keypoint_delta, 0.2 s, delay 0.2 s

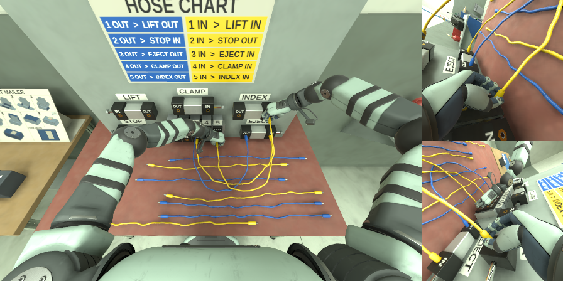R 256 492 464, 2 96 27, -100 0 5, 8, tips 10 28 104, 20 48 106, 5 49 105, -8 36 46. L 33 678 461, -2 96 27, -100 0 -8, 8, tips 13 -27 105, 20 -48 106, 7 -48 105, -8 -37 47. Base. Head 0 54. Camera 1546, 0 81 58, 100 0 0

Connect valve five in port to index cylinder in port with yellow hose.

R498502501494499499509499499t505523491i498487495m499490495r500500500 L499502501510499501495499498t503476491i498510496m498511494r500500500 B500500500
